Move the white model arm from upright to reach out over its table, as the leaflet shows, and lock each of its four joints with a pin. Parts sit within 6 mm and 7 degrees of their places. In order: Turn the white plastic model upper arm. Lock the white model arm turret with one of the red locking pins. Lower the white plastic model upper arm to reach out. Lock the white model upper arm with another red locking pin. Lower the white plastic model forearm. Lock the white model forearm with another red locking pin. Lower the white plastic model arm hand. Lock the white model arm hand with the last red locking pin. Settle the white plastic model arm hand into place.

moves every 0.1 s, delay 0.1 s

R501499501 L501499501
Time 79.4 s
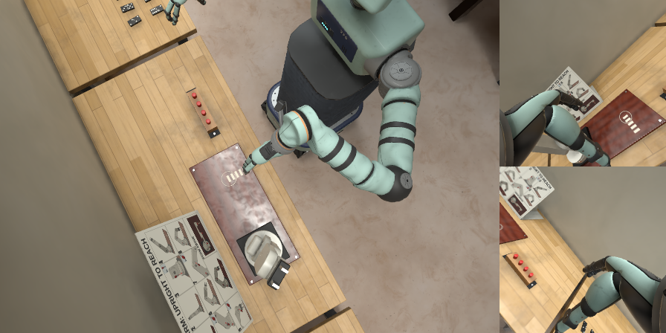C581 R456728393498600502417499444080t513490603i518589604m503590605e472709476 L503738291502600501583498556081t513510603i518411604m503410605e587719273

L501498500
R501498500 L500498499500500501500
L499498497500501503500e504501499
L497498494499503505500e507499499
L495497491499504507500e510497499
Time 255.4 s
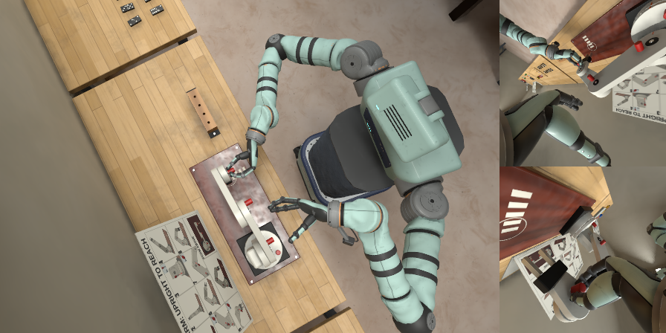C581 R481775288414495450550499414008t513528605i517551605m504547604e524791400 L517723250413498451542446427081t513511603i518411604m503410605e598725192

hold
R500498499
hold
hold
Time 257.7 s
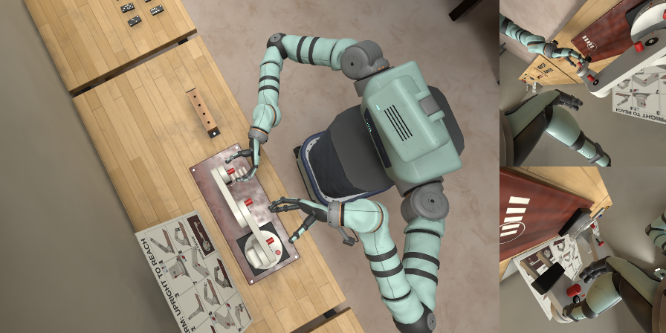C581 R484775289414495450550499414052t513507605i518572606m504572605e525791401 L517723250413498451542446427081t513511603i518411604m503410605e598725192

hold
R502499500t500504500i500496500m500495500
R503499501
R503498502i500496500m500495500
R503498502t500503500i500495500m500495500
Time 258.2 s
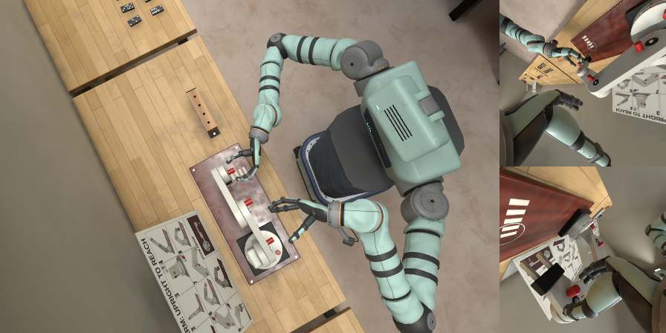C581 R484775289414495450550499414046t513510605i518569606m504568605e525791401 L517723250413499451542446427081t513511603i518411604m503410605e598725192

R504498501t500503500i500495500m500495500
R504498501t500504500i500495500m500495500
R504498502t500504500i500494500m500495500
R504498503t500504500i500494500m500495500
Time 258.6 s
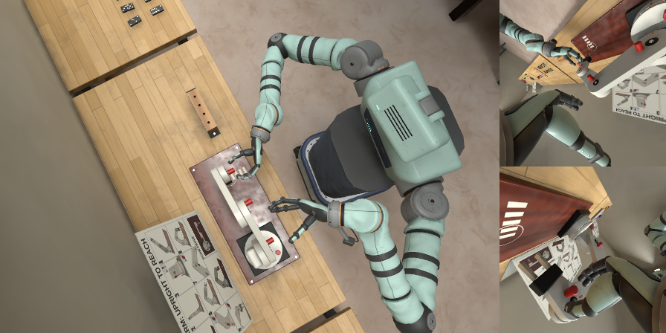C581 R485775290414495450550499414036t513513605i518563606m504562605e526792402 L517723250413499451542446427081t513511603i518411604m503410605e598725192

R504498503t500505500i500494500m500495500
R503498503t500506500i500494500m500495500
R503498502t500506500i500494500m500495500
R503498502t500506500i500493500m500495500
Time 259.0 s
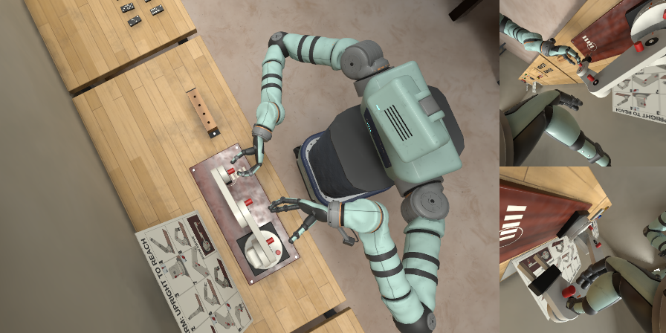C581 R486775291414495450550499414024t513519605i518555606m504556605e526792403 L517723250413499451542446427081t513511603i518411604m503410605e598725192

R502497502t500506500i500493500m500495500
R501497502t500506500i500493500m500495500
Rt500506500i500493500m500495500
Rt500507500i500493500m500495500
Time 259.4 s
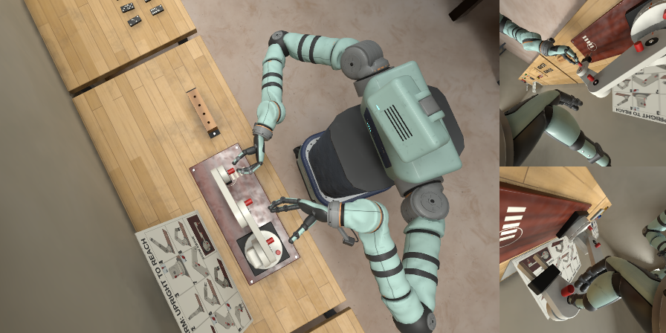C581 R487774292414495450550499414010t513526605i518547606m504550605e526791403 L517723250413499451542446427081t513511603i518411604m503410605e598725192

Rt500507499m500495500
Rt500507499m500495499
Rt500503499m500499499
Rt500508497i499494498m500498499
